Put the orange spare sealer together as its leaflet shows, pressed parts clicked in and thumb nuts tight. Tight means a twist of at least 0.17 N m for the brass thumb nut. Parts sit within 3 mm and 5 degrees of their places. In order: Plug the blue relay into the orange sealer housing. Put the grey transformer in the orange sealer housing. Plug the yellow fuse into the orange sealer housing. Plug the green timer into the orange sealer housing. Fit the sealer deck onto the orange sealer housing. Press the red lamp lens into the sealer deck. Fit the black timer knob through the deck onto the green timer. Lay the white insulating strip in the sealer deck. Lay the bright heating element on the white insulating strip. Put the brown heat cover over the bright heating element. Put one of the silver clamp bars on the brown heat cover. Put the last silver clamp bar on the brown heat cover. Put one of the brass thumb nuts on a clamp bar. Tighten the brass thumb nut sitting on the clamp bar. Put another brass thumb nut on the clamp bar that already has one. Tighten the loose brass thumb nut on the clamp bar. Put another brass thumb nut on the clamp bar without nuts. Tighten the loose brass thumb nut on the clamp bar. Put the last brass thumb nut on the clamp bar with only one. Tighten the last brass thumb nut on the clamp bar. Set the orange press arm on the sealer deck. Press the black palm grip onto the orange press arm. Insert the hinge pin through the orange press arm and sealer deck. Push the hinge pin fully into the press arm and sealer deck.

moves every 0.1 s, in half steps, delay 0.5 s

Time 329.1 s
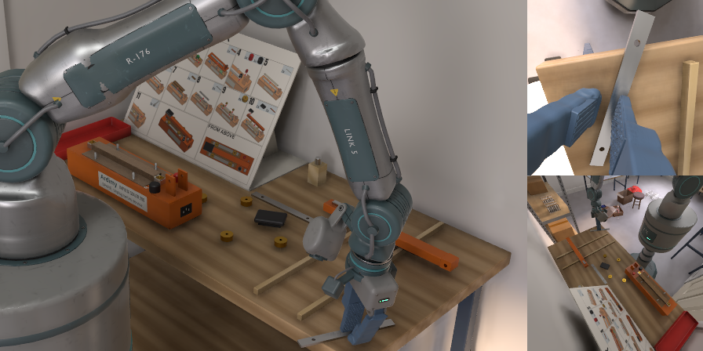C528 R538718536493598519465480591016e501569523

hold
hold
hold
R494498499
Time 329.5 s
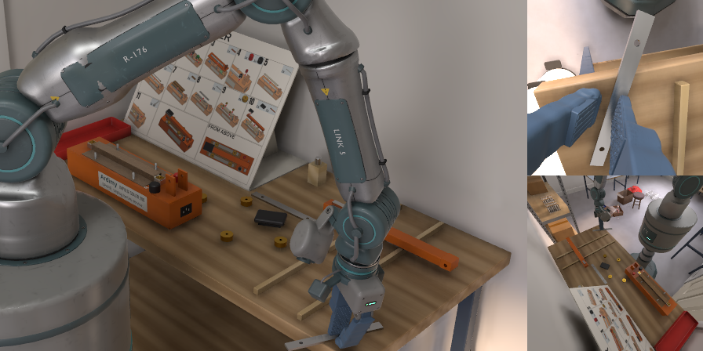C528 R534718534493598519465480591016e500568522

R491494500500500500504
R480492498502500501500
R470490497504500500503
R458492493508500502500
R450494490508500502500
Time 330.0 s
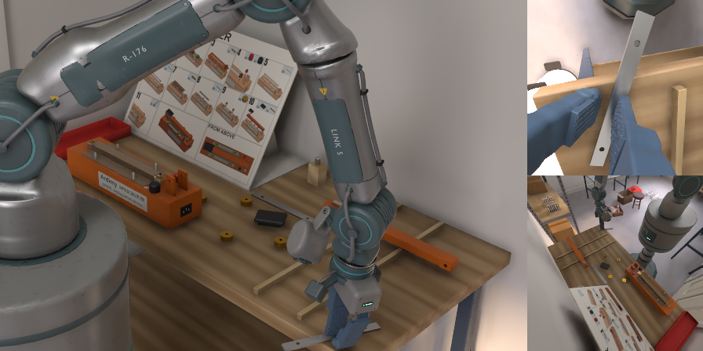C528 R533718533492598519465480591016e500568522

R449498491507500504500
R450498494507500504503
R459498494507500504500
R470498495506500501500
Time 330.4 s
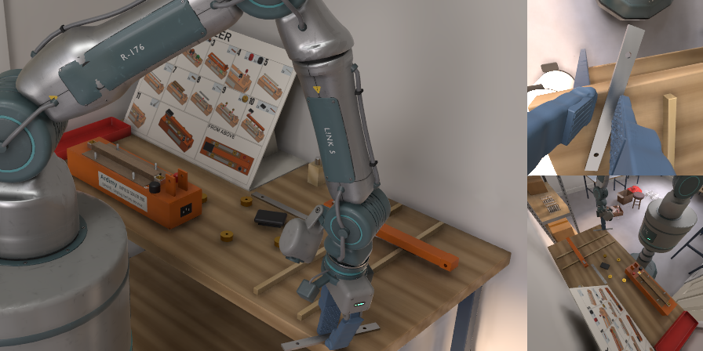C528 R528717533492597522465477591019e499565520

R485498498
hold
hold
hold
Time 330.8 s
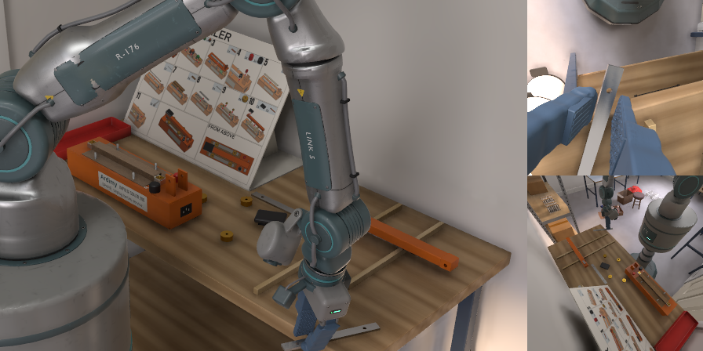C528 R518717531489596527465471589022e497564516

R497498501
hold
hold
R496502500
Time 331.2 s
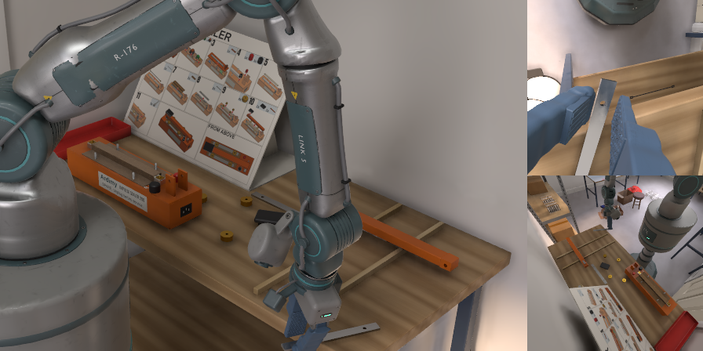C528 R517717531489595528466470589022e497564515

R496506500
R496510500
R497512498
R497510498
R497506501
R497502501
hold
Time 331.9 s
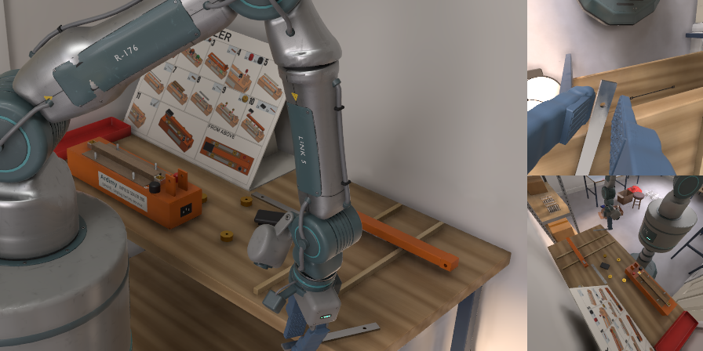C528 R517718531489595528465470589022e498565515

hold
hold
R497498501500500500495
hold
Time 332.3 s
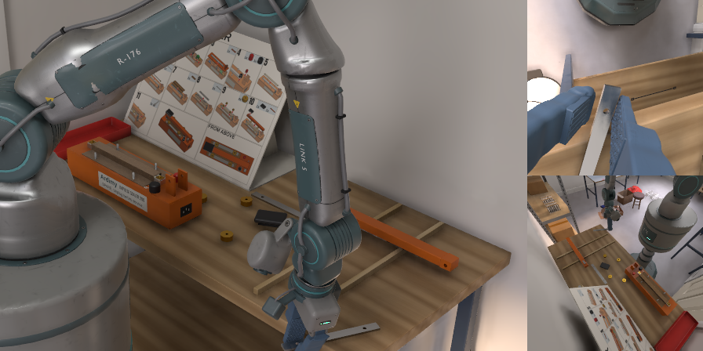C528 R516721530489595528466470589022e499567515

hold
R497498501500500500505
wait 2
R497498501500500500496
hold
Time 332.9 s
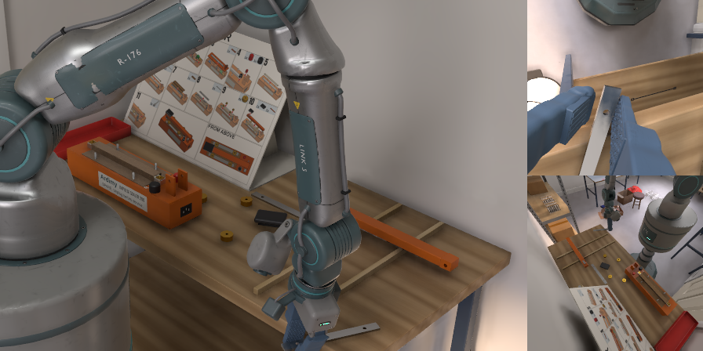C528 R516721530489595528466470589018e499567515

R497496501500500500495
hold
hold
hold
R498498499 E492500
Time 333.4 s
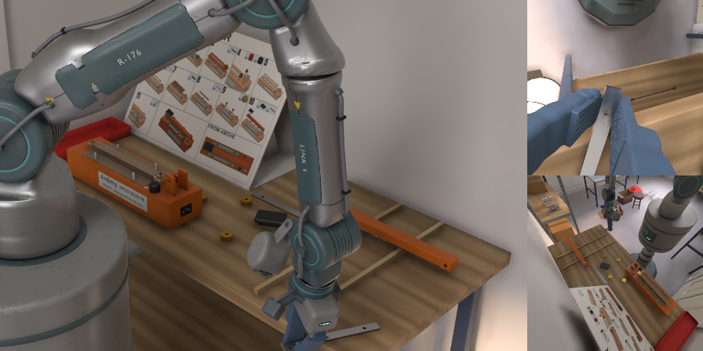C528 R516721530489595528466470589015e499567515

E471500
E440500
E405500
E376500
E357500
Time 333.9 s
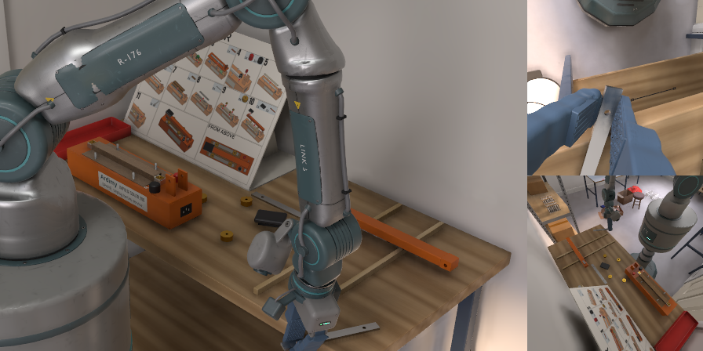C528 R516721530489595528466470589015e499567515

E351500
E359500
E380500
E412500
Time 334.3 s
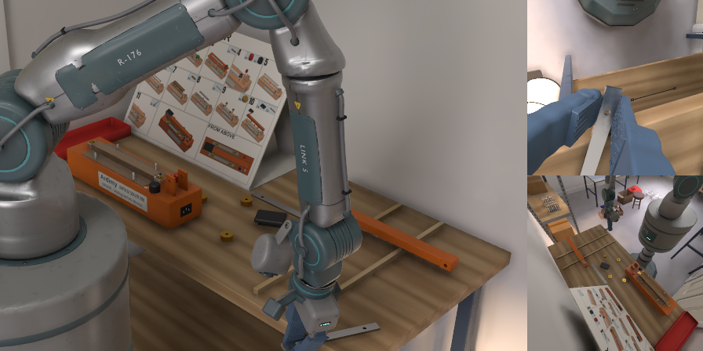C528 R516721530489595528466470589015e499567515

E448500
hold
hold
hold
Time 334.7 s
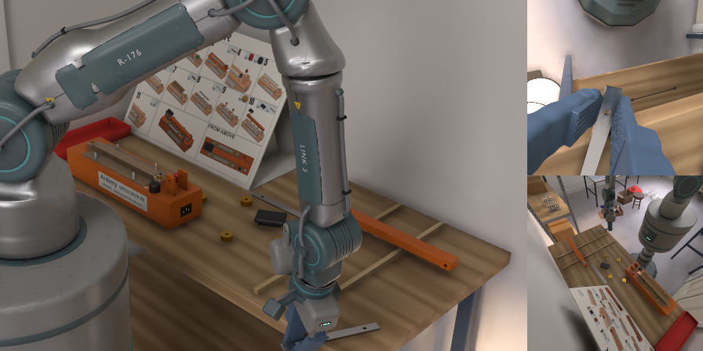C528 R516721530489595528466470589015e499567515

hold
hold
hold
R498490502
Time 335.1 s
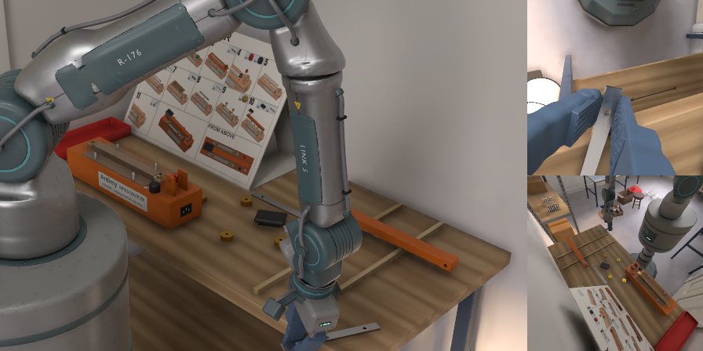C528 R516721530489595528466470589015e499567515

R498482502
R498474502
R496470499
R496474499
R498480500
hold
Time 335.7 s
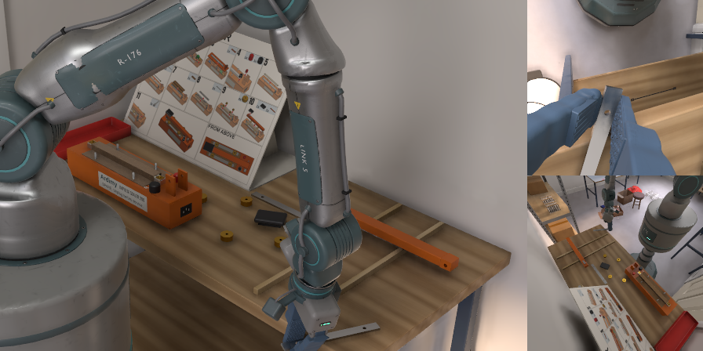C528 R516720530489595528466470589015e498566515

hold
hold
R494476509498494498500
R488452520498486498500
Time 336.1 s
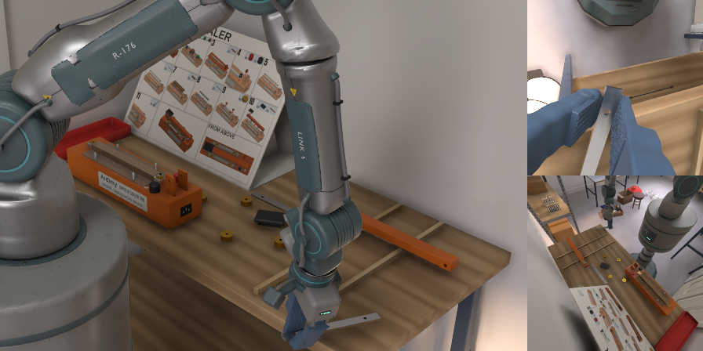C528 R516715530489595528466470589015e496562515

R480432534497476497500
R474430543497470497500
R469444551497466495500
R464464554498464495500
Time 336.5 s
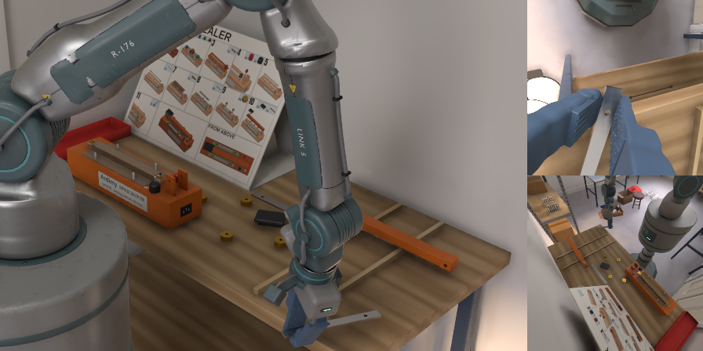C528 R516714530489595528466470589015e495561516

R460478556498464495500
R461482556497464494500
R461484558497464493500
R460486558498464493500
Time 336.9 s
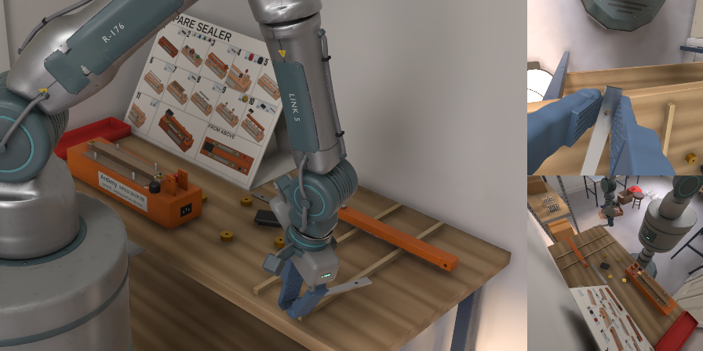C528 R512701538487596523449473582015e485550524

R462486557498464493500
R461484557497464494500
R460484559498466494500
R460486558498466494500
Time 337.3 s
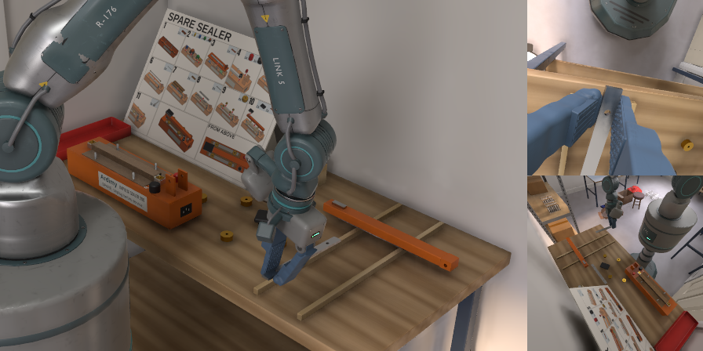C528 R506698548486597518431477569015e480546532

R460486557499464494500
R463484558499464494500
R464484557499464494500
R463484557498464494500
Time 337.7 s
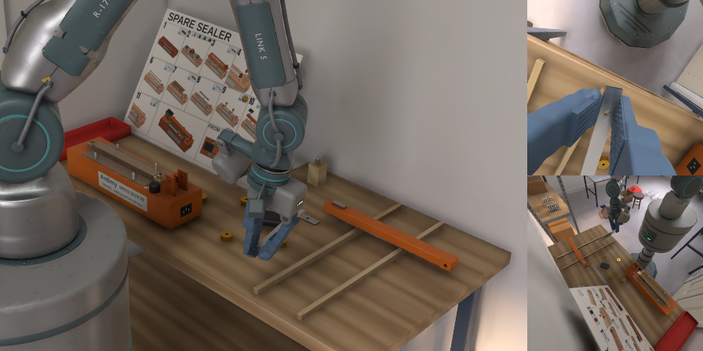C528 R498695560486598511415483549015e474543542

R464484559498464492500
R463486560499466492500
R458488559499466494500
R452488560500464494500
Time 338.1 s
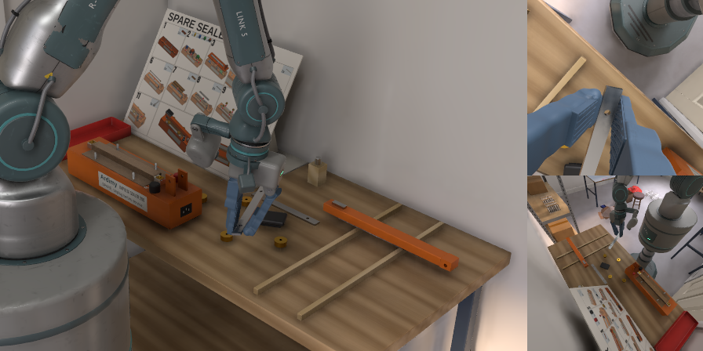C528 R490692574489599505403488523015e464540553

R448492561502464494500
R441494562505464494500
R438498564505464495500
R437498565505464495500
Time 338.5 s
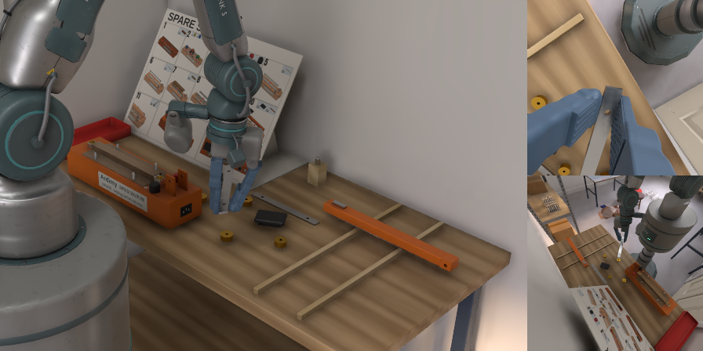C528 R482690586494600501400494498015e456538561

R436500565504466493500
R437498565505466493500
R437498565505464494500
R437498563505464496500
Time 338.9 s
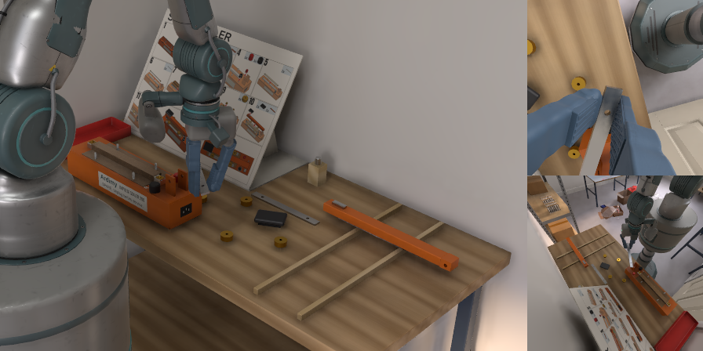C528 R471689599499600500404499472015e447538568

R438504562505466496500
R439508559505468497500
R450520549504476496500
R461530537503488497500
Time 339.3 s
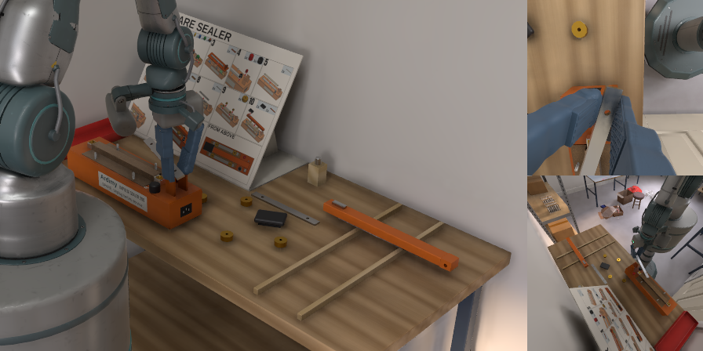C528 R458689613504600503414505449015e437539575

R473536527501496502500
R480534520
R485526510
R488518508
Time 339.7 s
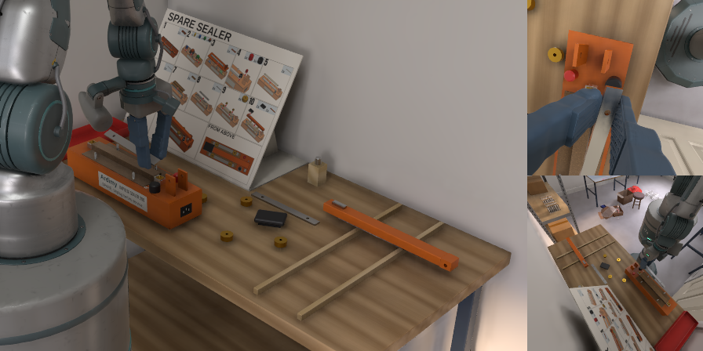C528 R446690626507600506430509430015e430542582

hold
hold
hold
hold
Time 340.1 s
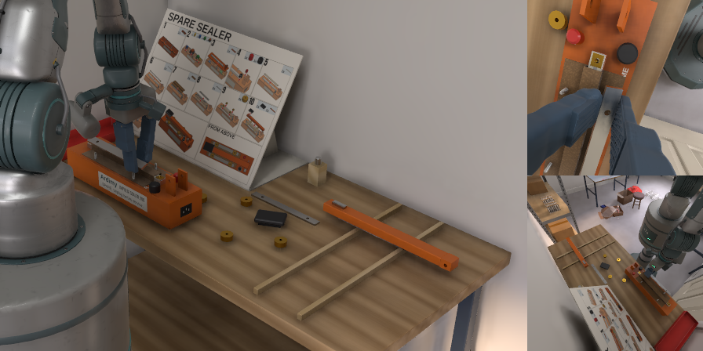C528 R440698632507600507432509427015e428547590

R500498497
hold
R502498496
hold
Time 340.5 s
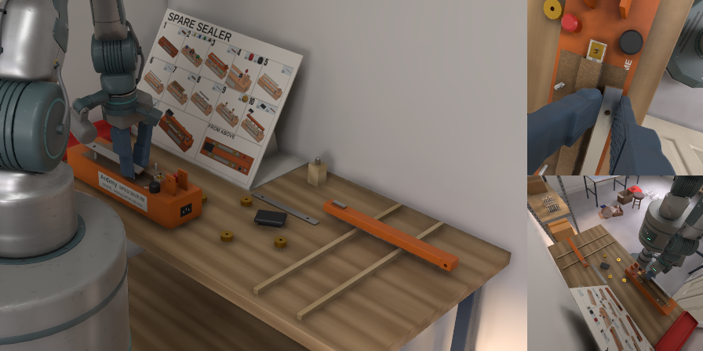C528 R439700633507600507432510427015e428548591

R500498494
hold
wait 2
R500502497
R500506497
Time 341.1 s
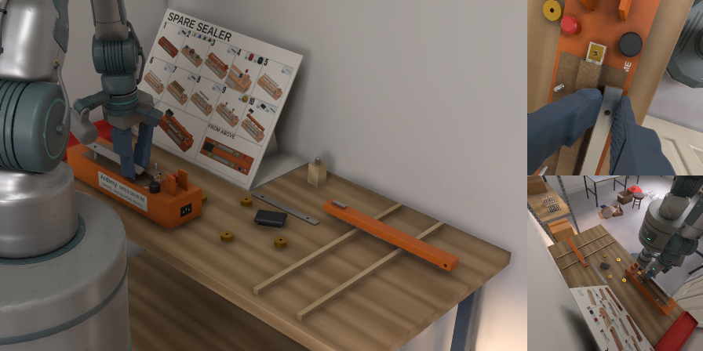C528 R440700632507600507432510427015e428548591

R499508498
R499506498
R500502497502500499500
R500502497
hold
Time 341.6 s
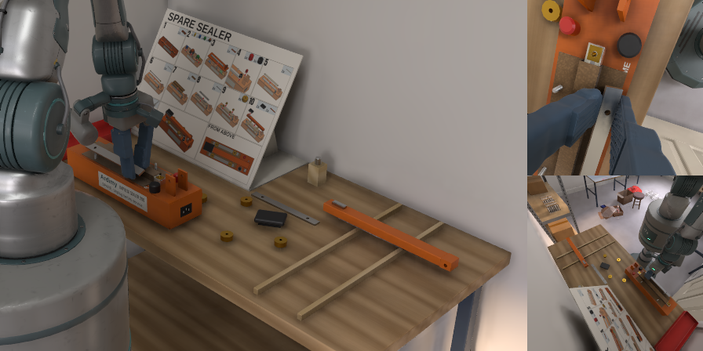C528 R440701632507600507432510427015e428549592

hold
R500498497499500498500
R499496496
R499496496497500497500
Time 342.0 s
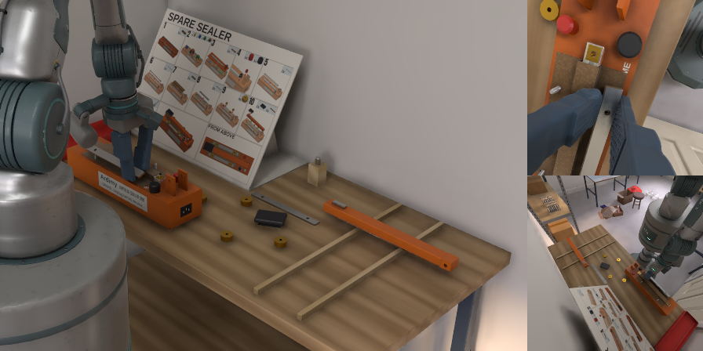C528 R440702632507599507432510427015e428549592

R500496497496500495500
R500496497496500495500
R499496498497500497500
R499496498499500498500
hold
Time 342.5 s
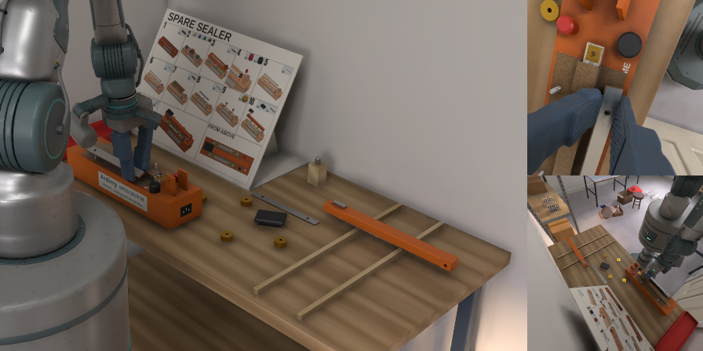C528 R439702632508599507432510427015e428549592

R500496497
hold
hold
hold
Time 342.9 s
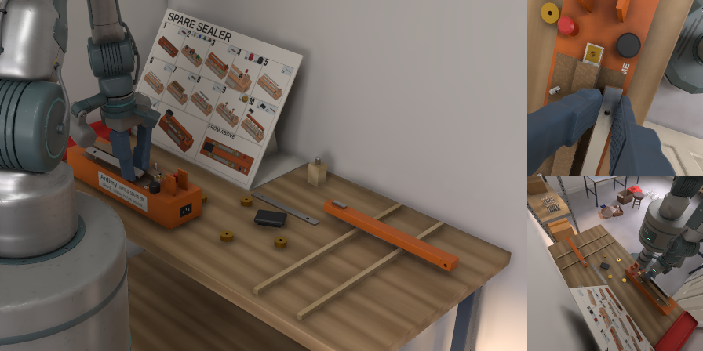C528 R439701632510599504432510427015e426550593

R499498498
R499500498
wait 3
R500498497500500500514
R500498497500500500504
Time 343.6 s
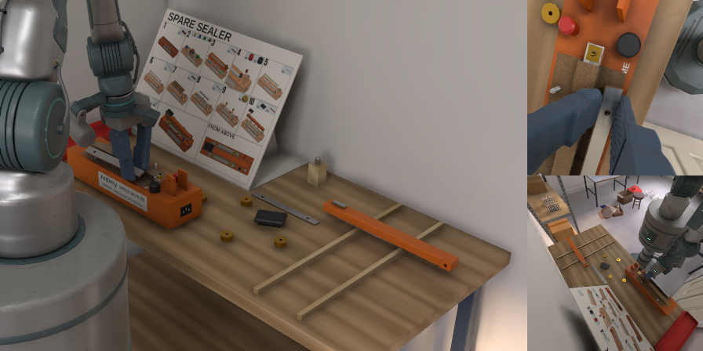C528 R439701632511599504432510427015e426550593

hold
hold
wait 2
R499496496
R498492494500500500497
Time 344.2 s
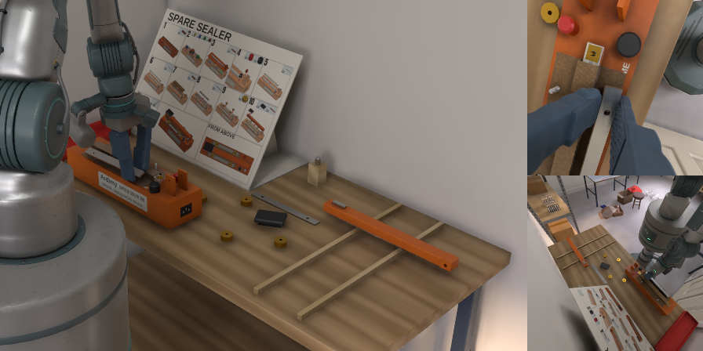C528 R439702632511599503432510427019e426550593

R495480494498500504500
R495468494498500507492
R496458493496502511500
R496454493496502514490
R496460496496500511500
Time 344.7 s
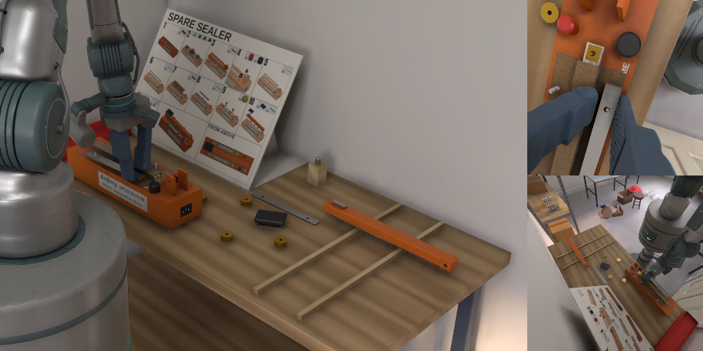C528 R439702632511599504432510427019e426550593

R496472498498500507500
R497486497498500504500
hold
hold
